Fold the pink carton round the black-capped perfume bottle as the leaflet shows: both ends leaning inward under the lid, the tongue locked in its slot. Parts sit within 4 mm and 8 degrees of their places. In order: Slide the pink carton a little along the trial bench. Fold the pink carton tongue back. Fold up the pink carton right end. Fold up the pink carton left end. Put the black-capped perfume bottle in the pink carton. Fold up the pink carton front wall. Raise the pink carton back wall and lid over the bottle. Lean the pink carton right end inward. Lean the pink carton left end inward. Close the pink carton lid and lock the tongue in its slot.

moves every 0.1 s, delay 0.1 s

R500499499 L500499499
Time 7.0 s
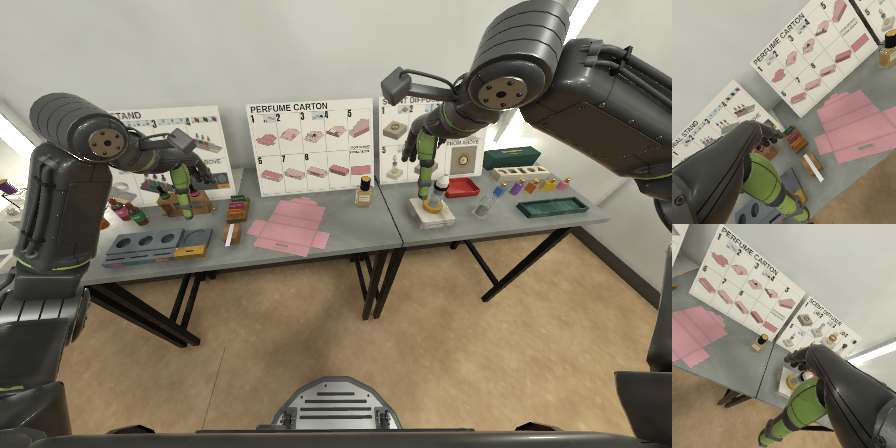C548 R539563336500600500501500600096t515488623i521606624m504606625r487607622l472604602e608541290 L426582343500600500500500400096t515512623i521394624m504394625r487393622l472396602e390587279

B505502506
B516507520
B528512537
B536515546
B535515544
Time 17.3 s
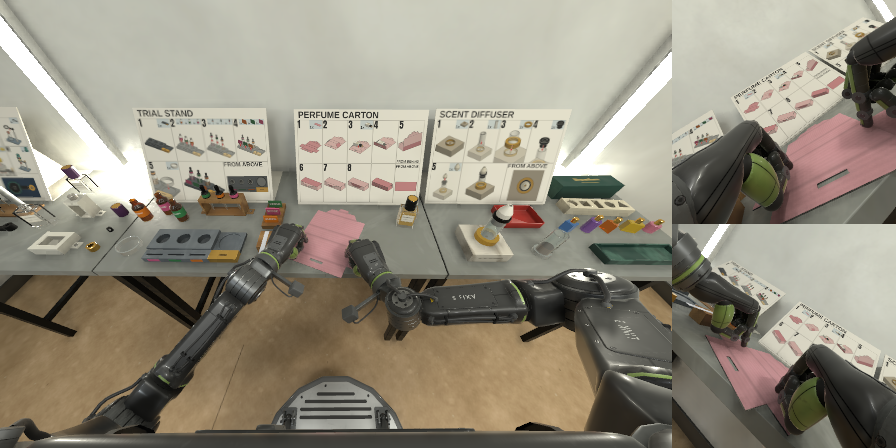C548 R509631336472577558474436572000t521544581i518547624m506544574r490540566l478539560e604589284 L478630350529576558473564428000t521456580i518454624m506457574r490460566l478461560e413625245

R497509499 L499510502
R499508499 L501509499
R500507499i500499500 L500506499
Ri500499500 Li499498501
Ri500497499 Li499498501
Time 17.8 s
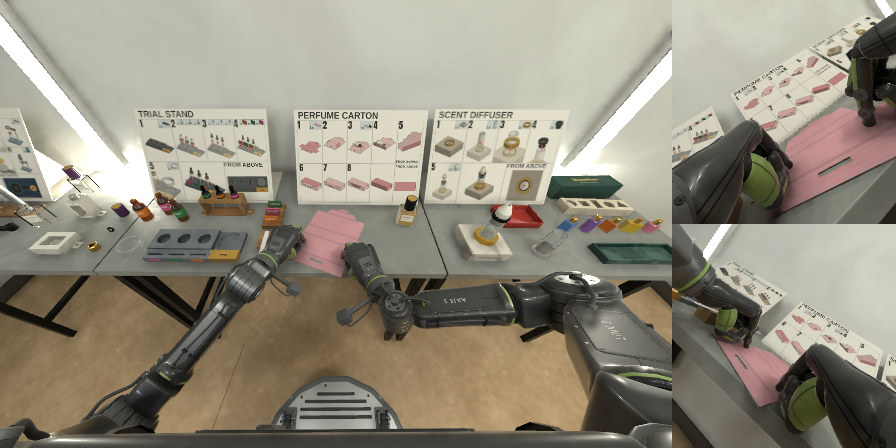C548 R507634337472576559474435572000t521544581i517550625m506544574r490540566l478539560e601593285 L476634352529576559473565429000t521456580i517453624m506457574r490460566l478461560e412625246

Ri500498499
Ri500497499 L501505500
R504506501 L503505498
R508506501 L505504495i500501500
R511506502 L508504492
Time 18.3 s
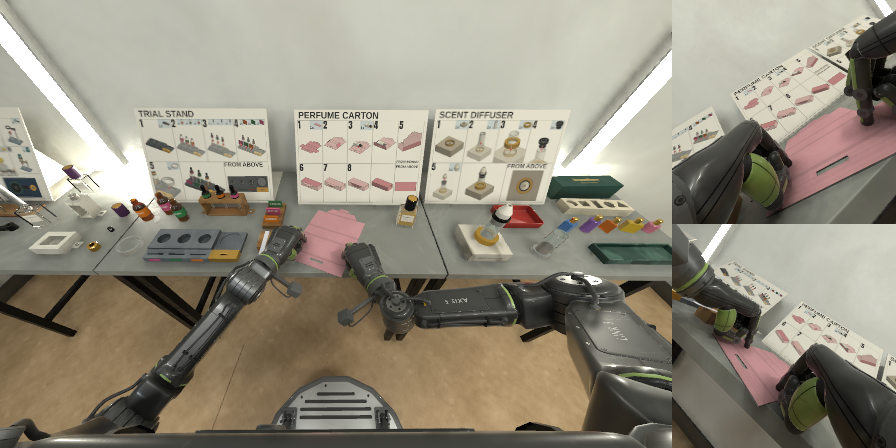C548 R508634336471576558474435572000t521544581i517550625m506544574r490540566l478539560e602592285 L477634351529576559473565429000t522456580i517449626m506457574r490460566l478461560e412625246

R513506502i500497499 L509504491
R513506501i500496499 L508504491i501505498
R511505501 L507504493i501506498
R508505501i501494498 L504504495i501507498
Ri501493497
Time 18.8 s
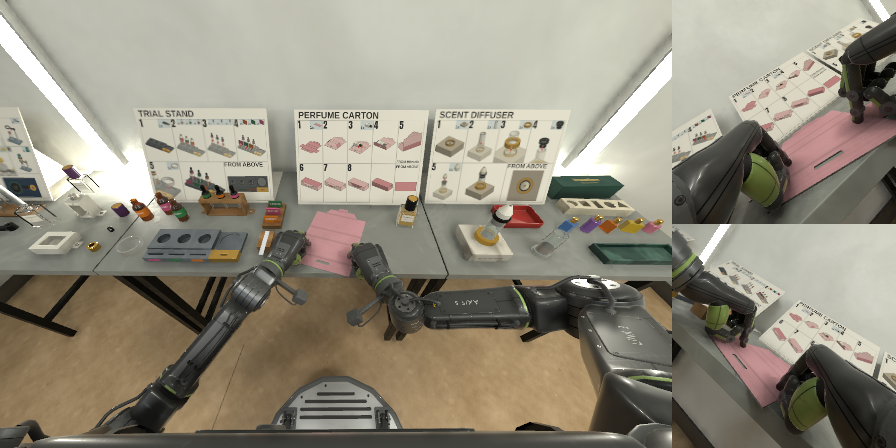C548 R512634336471576558474435572000t521544581i517551626m506544574r490540566l478539560e605591282 L480634347529575559474565429000t522456580i517448626m506457574r490460566l478461560e415627242

L501504499i501507498
Ri501493497 Li502509497
R505506500 L502504498i502510497
R508506499i501493498 L504504494
R512506498e507496496 L506503490
R514506498i501495498e508494495 L508503488i501512496
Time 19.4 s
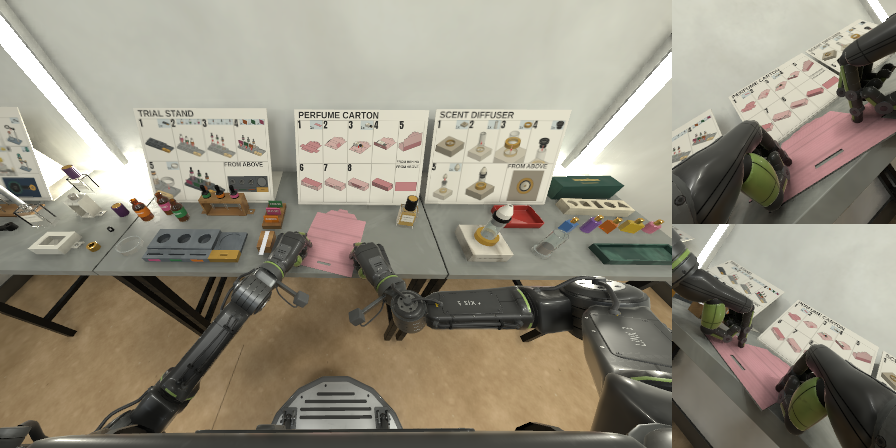C548 R514634336471576559474435571000t521544581i517549625m506544574r490540566l478539560e606591281 L481634346529576559474565429000t522456580i517448626m506457574r490460566l478461560e416628241

R516506499i501493497e509495493 L510504486i501512495
R515506499i501492497e509497492 L510505485i502512495
R514506499i501495498e509497493 L510506485i502509497
R512506500i501492497e507497494 L509506487i502509496
R511506500i501494498e506497495 L508506489
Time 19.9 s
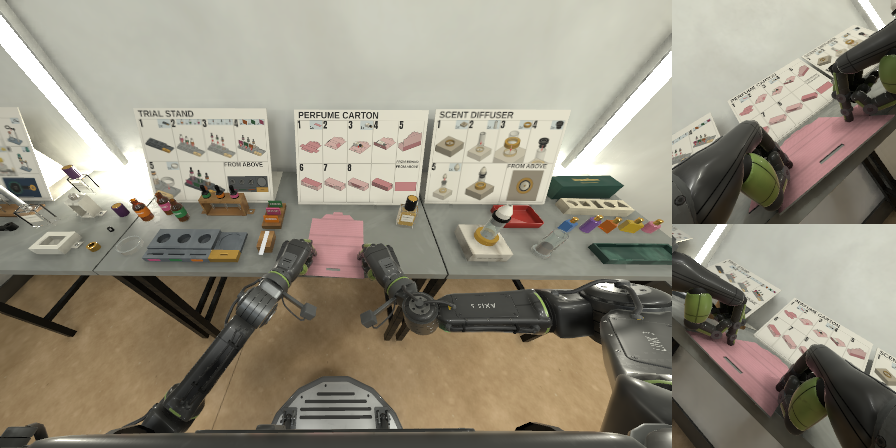C548 R519634336471576559474435571000t521544581i517550625m506544574r490540566l478539560e611588278 L486633339529575559474566429000t521456580i518453624m506457574r490460566l478461560e420629235

Ri501494498 Li501509496
Ri501493497 L503506497i501510495
R504505501i501491497
Ri501492497 Li501510496
hold
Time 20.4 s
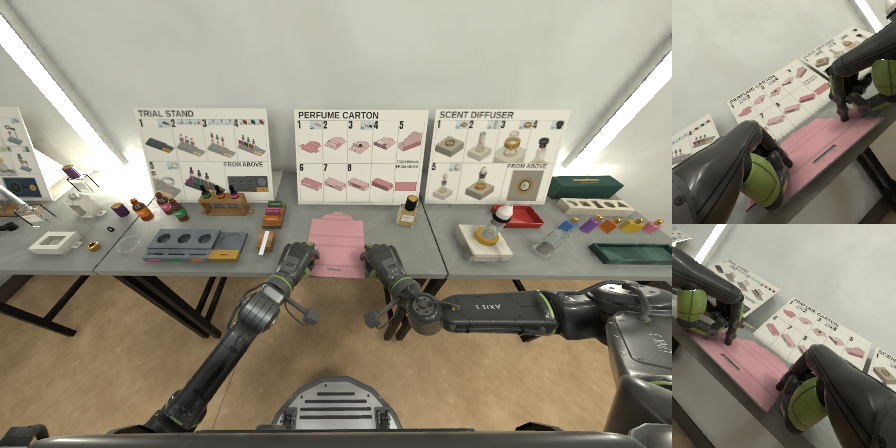C548 R521634335471576558474435571000t521544581i517551625m506544574r490540566l478539560e612587277 L487634337529575559474566429000t522456580i518452624m506457574r490460566l478461560e421630233

Ri502490496 L501507500i502511496
R504503500i502490496 L500509501
R504490500 L500510500
R503475501i501491496 L500511500i501509496
R499466508497501500500i499500500e504479508 Li501508497
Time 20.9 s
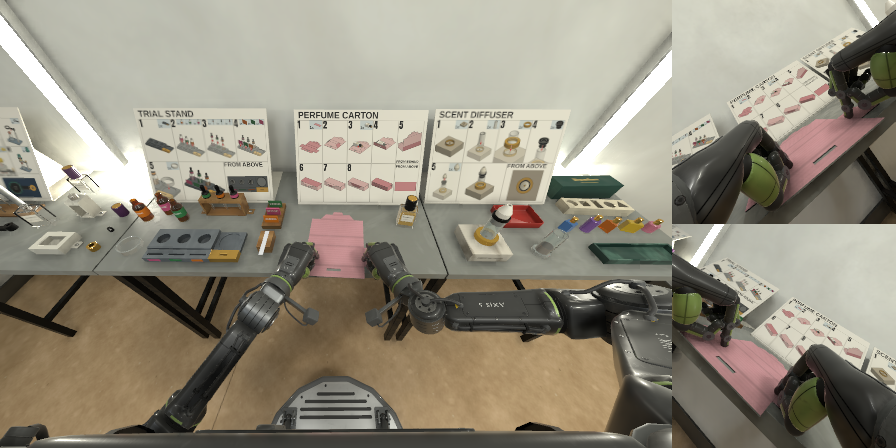C548 R521630335472576558474436572000t521543581i518543623m506544574r490540566l478539560e613586277 L487634337529575559474566430000t522456580i518453624m506457574r490460566l478461560e421630233

R496469515493501499500i499505502
R494478520488502498500
R493486522484502498500i500502501
R493491523482503498500i500501500
R493492525482503498500i500501500e485472523
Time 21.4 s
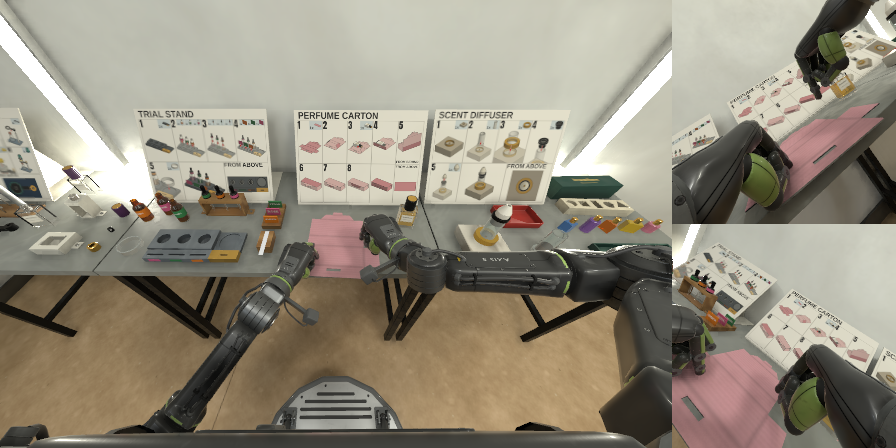C548 R519619344475587542475452584000t521544581i518547624m506544574r490540566l478539560e611574285 L487634337530575559474566430000t522456580i517453624m506457574r490460566l478461560e421630233

R493493526482503498500e483472522
R493494525482503498500i500499500e482473520 Li501507497
R492495525482503498500e478475520
R491497526482503498500i500499500e474477520
R489499529482503498500i500501500 Li501506498
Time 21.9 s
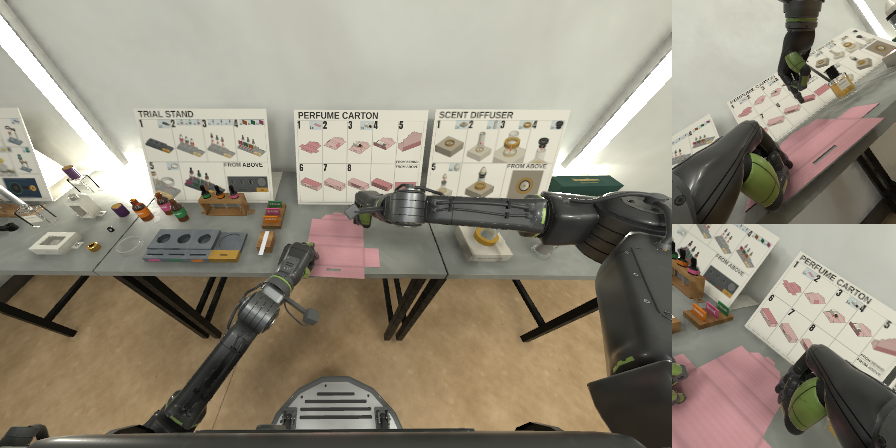C548 R515616357480597512480484597000t521544581i517547624m506544574r490540566l478539560e601560297 L487634337530575559474566430000t521456580i517453624m506457574r490460566l478461560e421630233

R486501532482503498500
R482505534482503499500
R479510534483503499500
R482510528487503498500
R488508521490502499500
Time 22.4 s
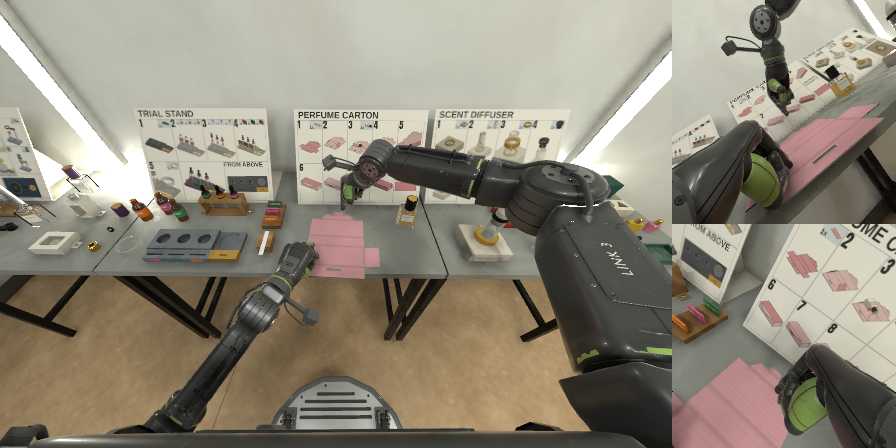C548 R506618373483596480484518597000t521544580i518546624m506544574r490540566l478539560e579556308 L487634337530575559474566430000t521456580i517453624m506457574r490460566l478461560e421630233

R495505512 Li501506498
R499502504499501500500 L500511500
hold
Li501505498
hold
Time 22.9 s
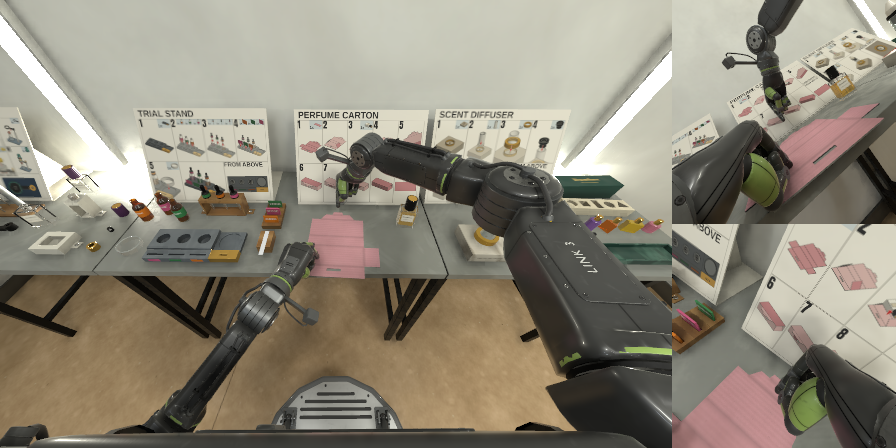C548 R504620377483595474486524596000t521544581i518546624m506544574r490540566l478539560e568558311 L487634337530575559474566430000t521456580i517453624m506457574r490460566l478461560e421630233

Li500504498
R501501501
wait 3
Rt499500501i499504501
Rt499500512i498517504 Li500503499
Rt497486535i497537505
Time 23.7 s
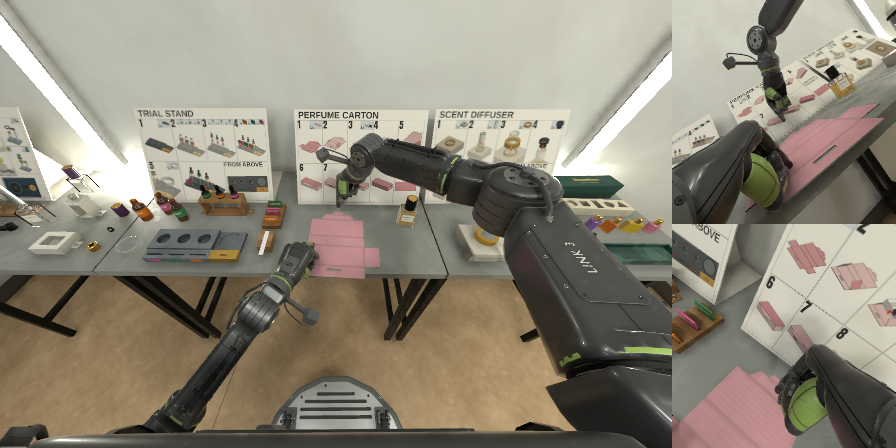C548 R504620377483595474486524596000t521544581i517547624m506544574r490540566l478539560e568559311 L487634337530575559474566430000t521456580i517453624m506457574r490460566l478461560e421630233

R500500501t495459542i497547501l501500500
Rt495448528i499544496 Li500503498
Rt498463509 Li500503498
Rt499481498 Li500502499
Rt500492498 Li499501499
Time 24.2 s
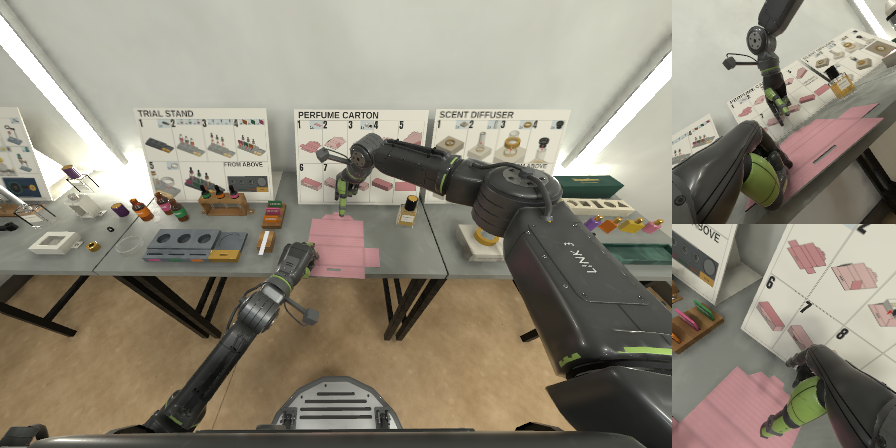C548 R504620377483595474486524596064t516494625i515601625m506544574r490540566l478539560e568559311 L487634337530575559474566430000t521456580i517453624m506457574r490460566l478461560e421630233

Li499500500
hold
R500503500t500512501i500488501 Li499499500
R500508501t500516501 Li499500499
R501513502t499514499i500489498
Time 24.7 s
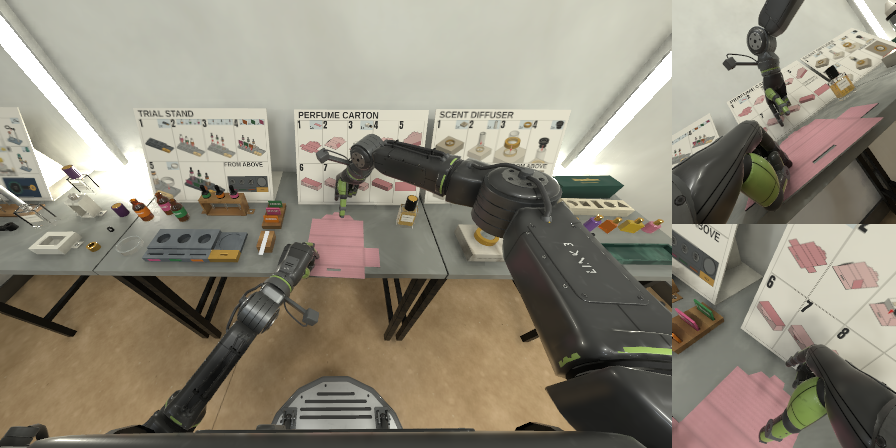C548 R504621377483595474486524596060t515495624i515596626m506544574r490540566l478539560e568559311 L487634337530575559474566430000t521456580i517451625m506457574r490460566l478461560e421630233

R501517503t499510493i500491489 Li499499500
R500518503t500505493i500495493
R500518502t500503494i500497493 Li499498500
R500517502500500499500t500502497i500501500
R500514500t500505499i500496499m500500499l501500499 Li499497500
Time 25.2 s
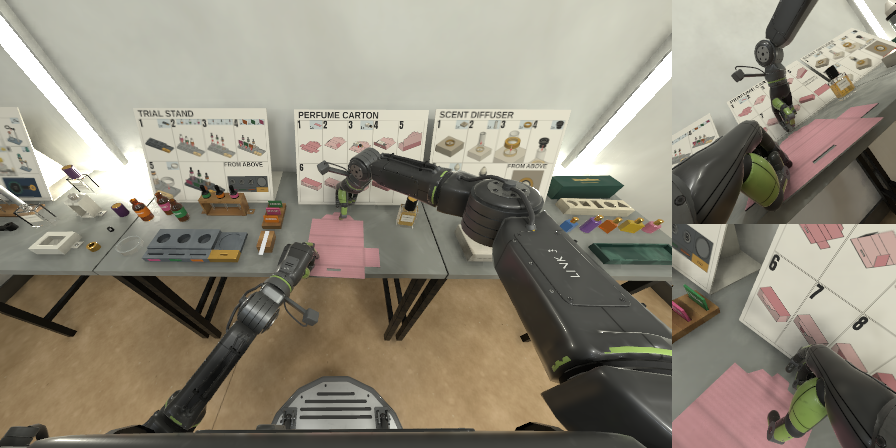C548 R504631378483595474486524596040t515509617i515584616m506544574r490540566l478539560e566564311 L487634337530575559474566430000t521456580i517452625m506457574r490460566l478461560e421630233

R500509498t498501498i500499499m500499500
R501506495t500500498i500500498e503498500 Li498497500
R501504493i500501499m500500501 Li498497500
R501503492 Li498496500
R500503493
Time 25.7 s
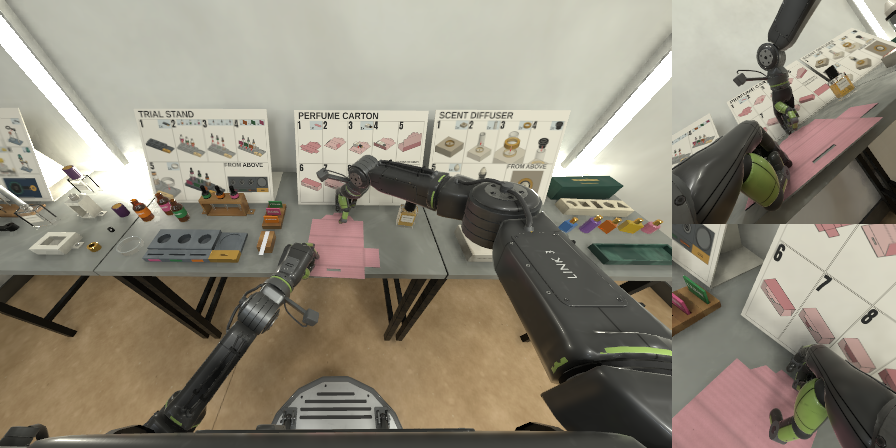C548 R504634377483595475486523596038t515511614i515584614m506543574r490540566l479539559e566565311 L487634337530575559474566430000t521456580i517451625m506457574r490460566l478461560e421630233

R500502495
R501501496
R501500497
R500499498 Li498496501
R500498498i500496501
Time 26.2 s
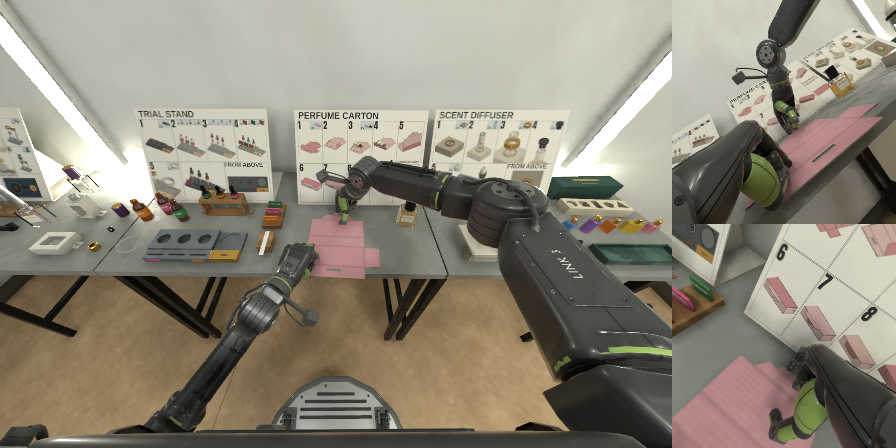C548 R504633375483595475486523596039t515511614i515586615m506544575r490540566l479539559e568565310 L487634337530575559474566430000t521456580i517450625m506457574r490460566l478461560e421630233

R500497497
R500497497i501494500 Li499498500
R500498497
R500499496i501492500 Li499498500
R500500495i502491499 Li499497500
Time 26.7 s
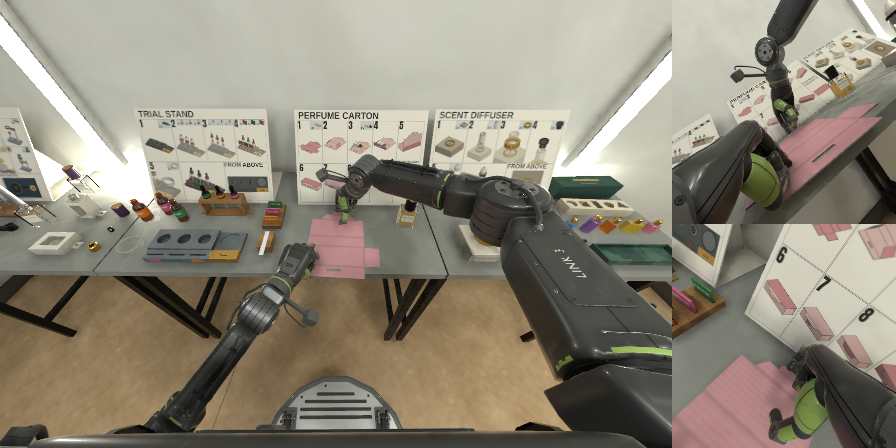C548 R504632374483595474487524596040t515511614i514588616m506544575r490540566l479539559e569564310 L487634337530575559474566430000t522456580i517451625m506457574r490460566l478461560e421630232

R499500494i502489499 Li498496501
R499501494i502488499
R499501494i502486499
R499502493i502485498 Li499497500
R498504493i502484498
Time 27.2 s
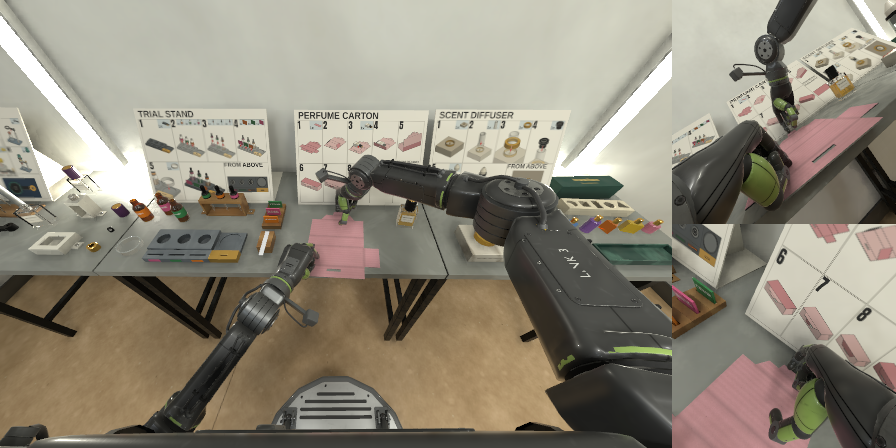C548 R504631373483595475487523597041t515511614i514589615m506544575r490540566l479539559e570563310 L487634337530575559474566430000t522456580i517450625m506457574r490460566l478461560e421630232

R498507492i502483498
R499510492i502486499 Li499496500
R501506497i500500501
Ri499508502
R500501500i498510502
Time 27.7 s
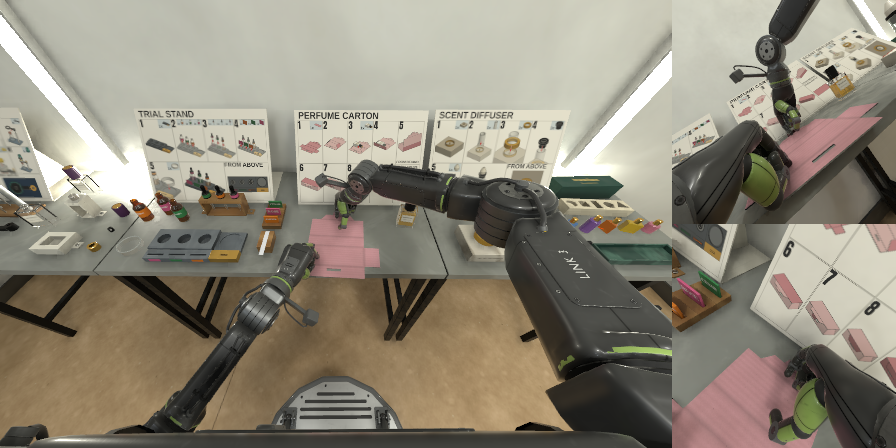C548 R503634371483595474486524596034t515510614i516574614m506544575r490540566l479539559e570564310 L487634337530575559474566430000t522456580i517450625m506457574r490460566l478461560e421630233

Ri499508501
Ri499508501
Ri499508501
R501501502i499508501
hold
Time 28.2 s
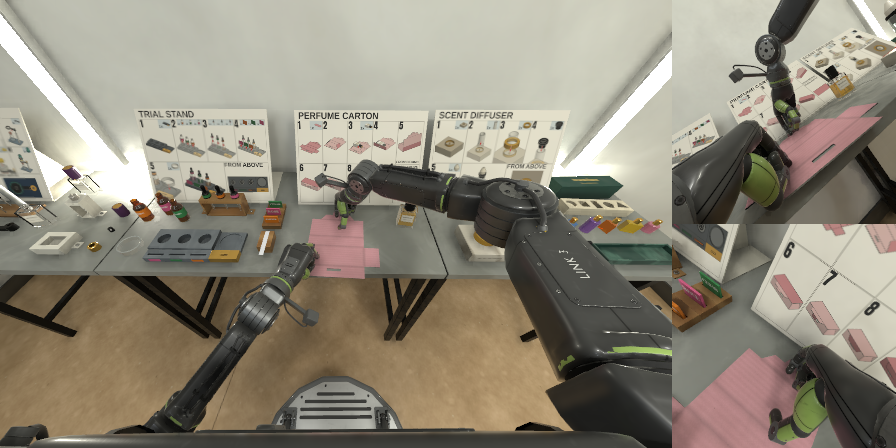C548 R503633371483595474486524596036t515511614i515580614m506544575r490540566l479539559e570564310 L487634337530575559474566430000t522456580i517450625m506457574r490460566l478461560e421630233

Ri500507501
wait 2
R501498501i499506501
R501493501i499506501
R501489504
R500489508i500497500
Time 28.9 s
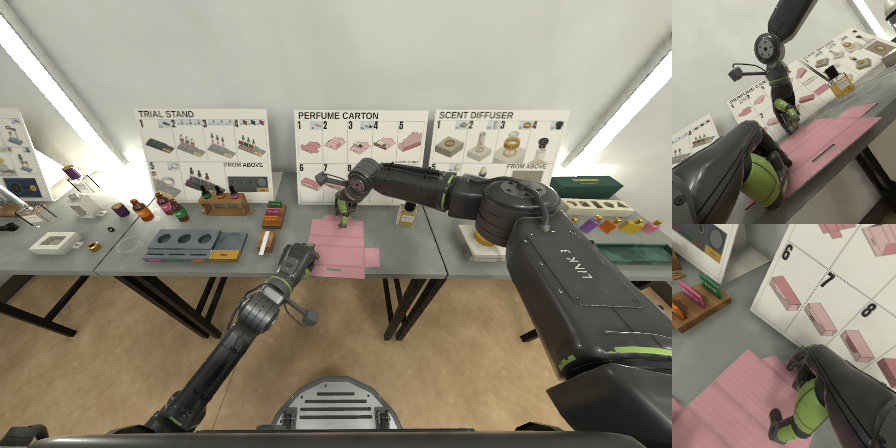C548 R504632371483595474486524596040t515511614i515588616m506544575r490540566l479539559e571563310 L487634337530575559474566430000t522456580i517450625m506457574r490460566l478461560e421630233

R500494513i501495500 Li498496501
R501500515
R501506513 Li499497500
R501510510 Li499498500
R502512505
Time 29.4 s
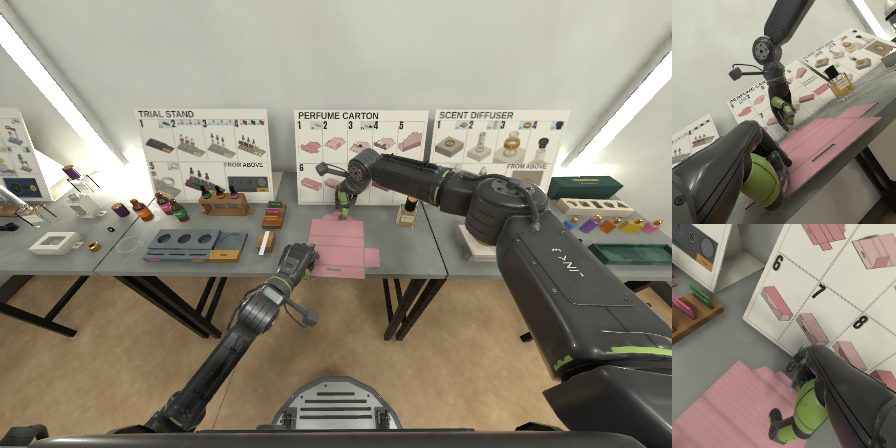C548 R504630377483595474486524596038t515511614i515584616m506544575r490540566l479539559e566564311 L487634337530575559474566430000t522456580i517449625m506457574r490460566l478461560e421630233

R501511500
R501506498
R501504496
R500504495i499500500
R500504493499500500500i499499500 Li499497500
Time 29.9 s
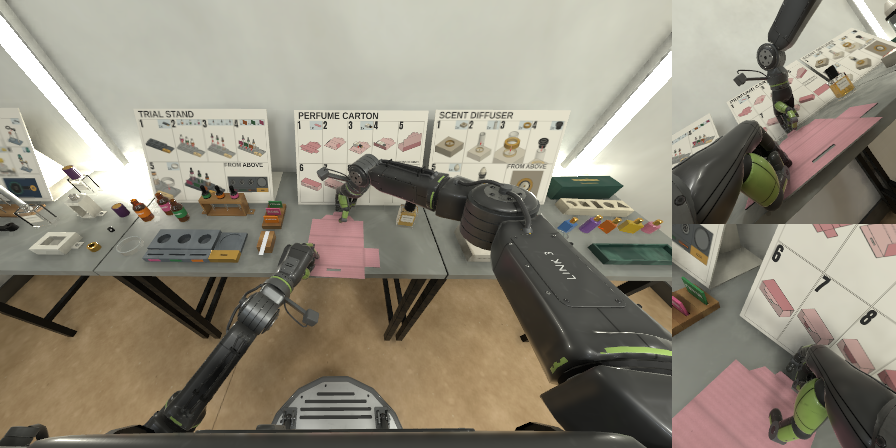C548 R504633378483595475486523596038t515511614i515584615m506544575r490540566l479539559e566566310 L487634337530575559474566430000t522456580i517450625m506457574r490460566l478461560e421630233

R500504493e504497500
R501504494
R500502496 Li499496500
R500500497
R500499498i500498501
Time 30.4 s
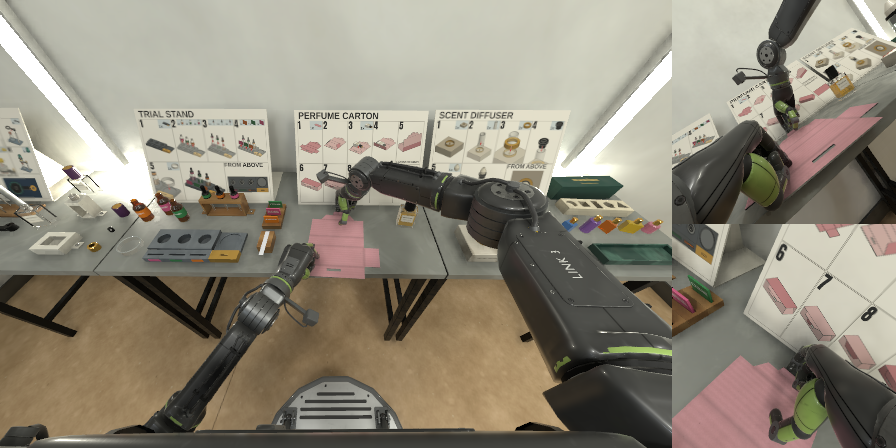C548 R504633375483595475486523596039t515511614i514584615m506544575r490540566l479539559e568565310 L487634337530575559474566430000t522456580i517450625m506457574r490460566l478461560e421630233

R500498499
R500497499i501498500
R500496498
R500497498
R500499497
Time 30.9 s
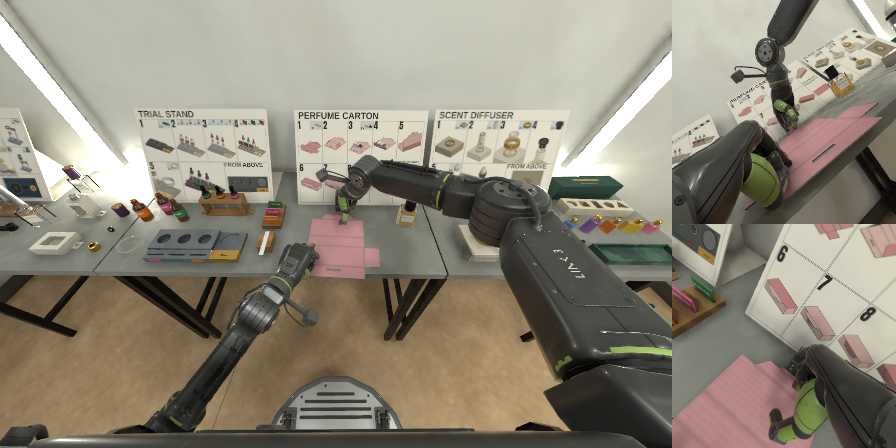C548 R504632374483595474486524596038t515511614i515583615m506544575r490540566l479539559e568564310 L487634337530575559474566430000t522456580i517450625m506457574r490460566l478461560e421630233

R500500497
R500500497
R500500497
R500501497i501497500
R500502497
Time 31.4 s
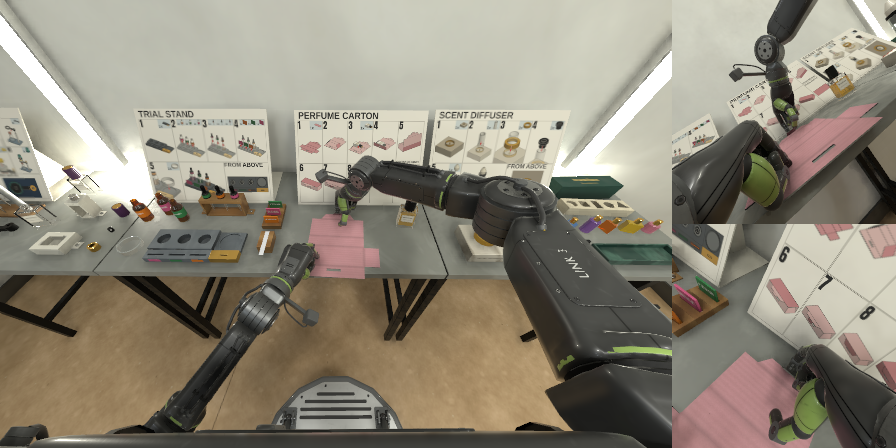C548 R504632372483595474487524596039t515511614i515585615m506544575r490540566l479539559e570564310 L487634337530575559474566430000t522456580i517450625m506457574r490460566l478461560e421630233

R500503496i501495499
R499504496
R499505497i500493499
Ri501492500
Ri501491500
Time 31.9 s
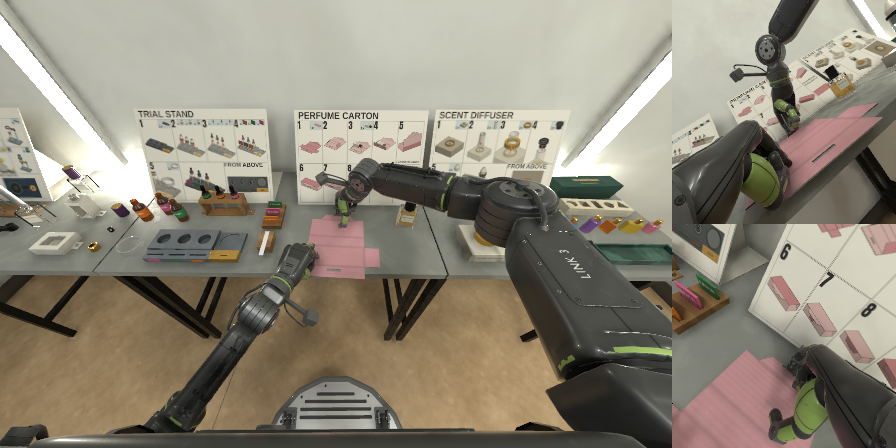C548 R504633372483595475487523596040t515511614i515587615m506544575r490540566l479539559e570564310 L487634337530575559474566430000t522456580i517450625m506457574r490460566l478461560e421630232

R500503497
R500504497i501490500 Li499496501
Ri501489500
hold
Ri501488500
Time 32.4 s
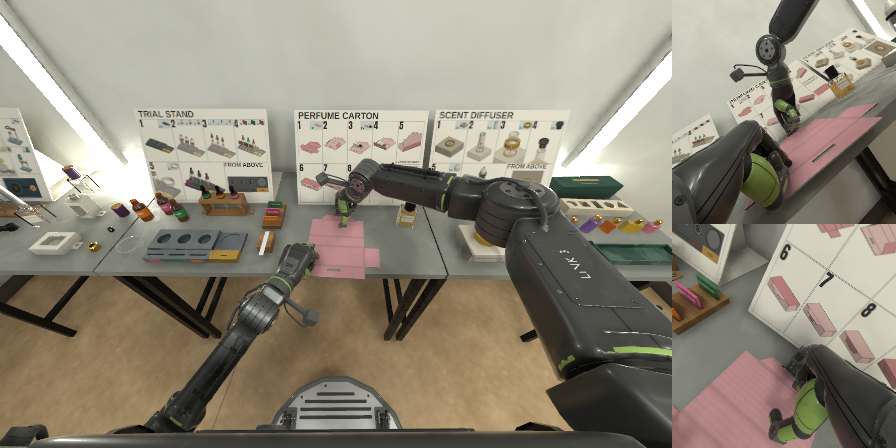C548 R504633372483595475487523596040t515511614i515586615m506544575r490540566l479539559e571564310 L487634337530575559474566430000t522456580i517450625m506457574r490460566l478461560e421630232

Ri501488499 Li499497500
Ri502487499 Li499497500
hold
R500503497i502487499
R500502499i501487499
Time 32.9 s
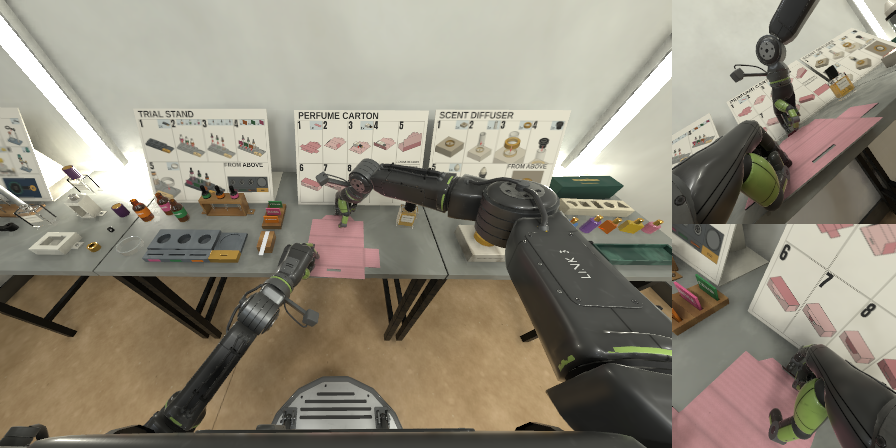C548 R504633372483595475487523596039t515511614i515585615m506544575r490540566l479539559e571564310 L487634337530575559474566430000t522456580i517450625m506457574r490460566l478461560e421630232

R499500500i501487499 Li499496501
R499498500i501488498
R499497499
R499498497
R499499495 Li499497500
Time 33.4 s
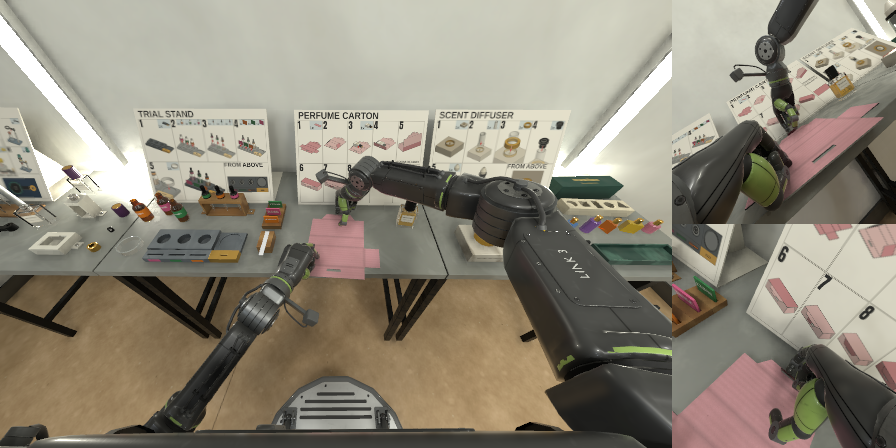C548 R504632373483595474487524596037t515511614i515581615m506544575r490540566l479539559e570564310 L487634337530575559474566430000t522456580i517450625m506457574r490460566l478461560e421630232

R499502494i502491499
R500504494i501495499 Li499497500
R501504498i499505501
R500505500i499508501 Li499497500
R501505500i499510502
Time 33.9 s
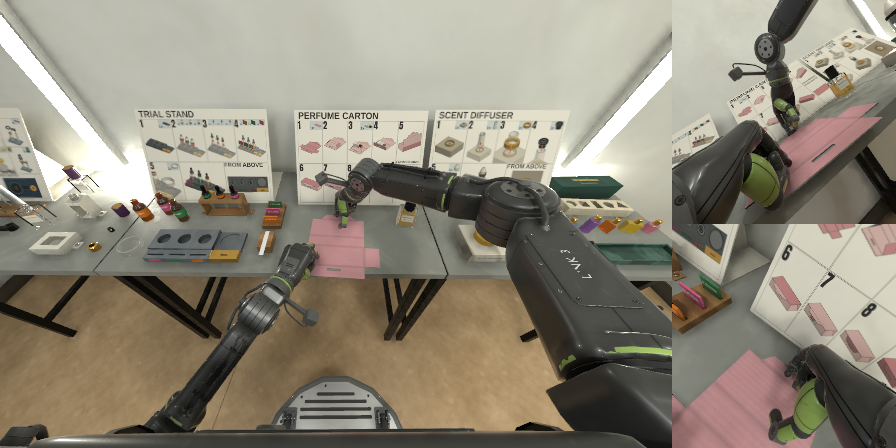C548 R503632371483595474486524596033t515510614i516574613m506544575r490540566l479539559e571564310 L487634337530575559474566430000t522456580i517449625m506457574r490460566l478461560e421630233

Ri499511502
R501506500i499511502
Ri499507501 Li499498500
hold
hold
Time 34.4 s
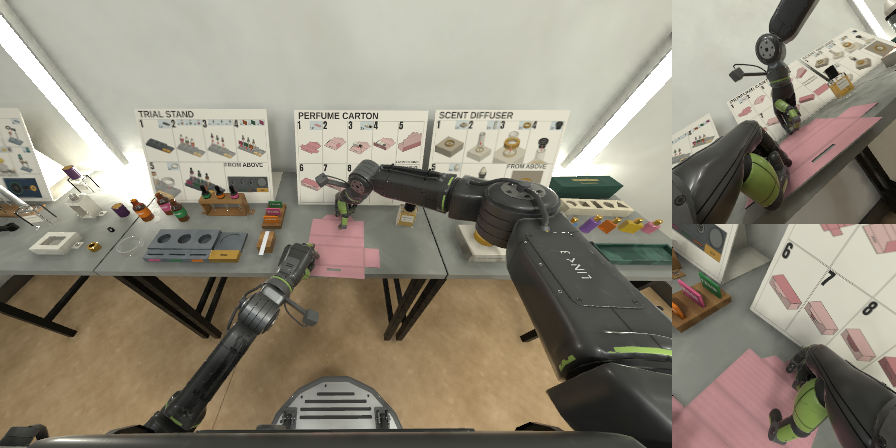C548 R504633371483595475486523596038t515511614i515582615m506544575r490540566l479539559e571564310 L487634337530575559474566430000t522456580i517449625m506457574r490460566l478461560e421630233

hold
R500502501 Li499498500
R500497500
R501492500499501500500
R501490504i500502500
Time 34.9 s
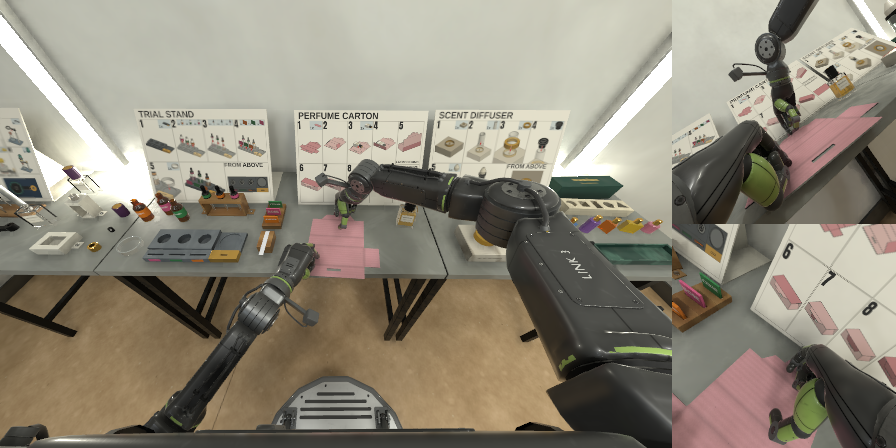C548 R503632370483595474486524596039t515511614i514586616m506544575r490540566l479539559e571564310 L487634337530575559474566430000t522456580i517449625m506457574r490460566l478461560e421630233

R501490507i501497499 Li499498500
R501495511i501496499
R501501513
R500506511i500498500
R501509508
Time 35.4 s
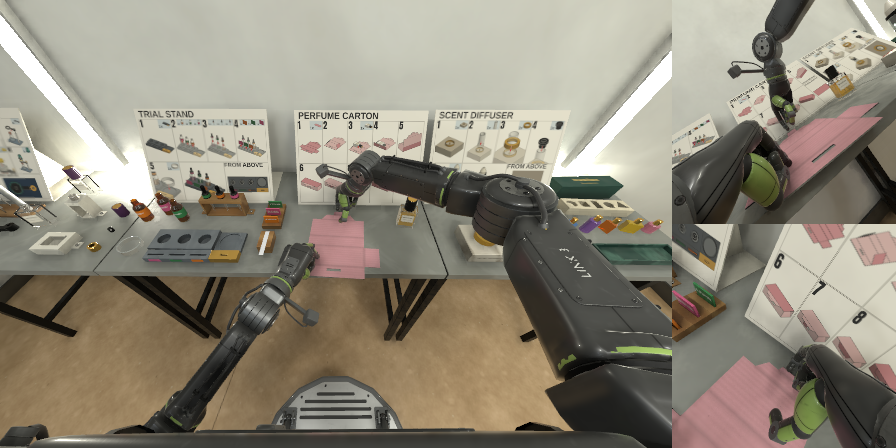C548 R504629374483595474487524596038t515511614i515584615m506544575r490540566l479539559e569563310 L487634337530575559474566430000t522456580i517449625m506457574r490460566l478461560e421630233

R501510503e497502500
R500509499
R500505497
R500502495
R500500494
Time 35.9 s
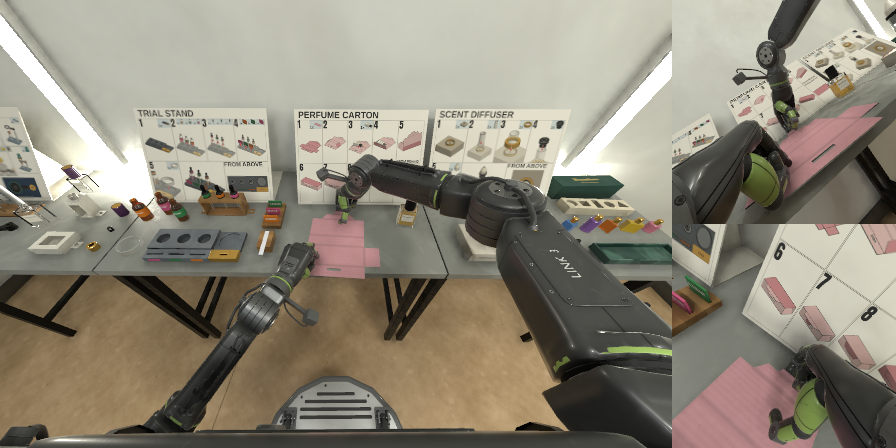C548 R504633376483595474487524596038t515511614i515583615m506544575r490540566l479539559e567564310 L487634337530575559474566430000t522456580i517449625m506457574r490460566l478461560e421630233

R500499494
R500498495
R500497497
R500498497
R500499497i500498500
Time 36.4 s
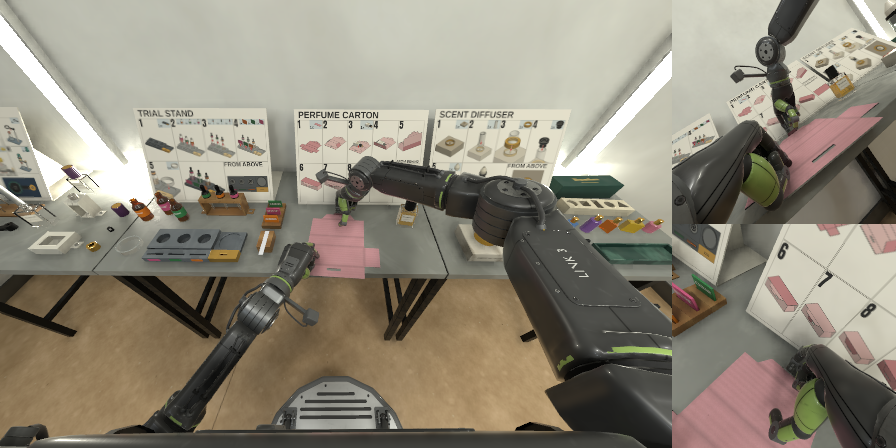C548 R504632373483595474487524596039t515511614i515585615m506544575r490540566l479539559e569563310 L487634337530575559474566430000t522456580i517450625m506457574r490460566l478461560e421630233

R500500496
R500501496i500496500
R500502496
R500503496i501493500
R500504496i501492500
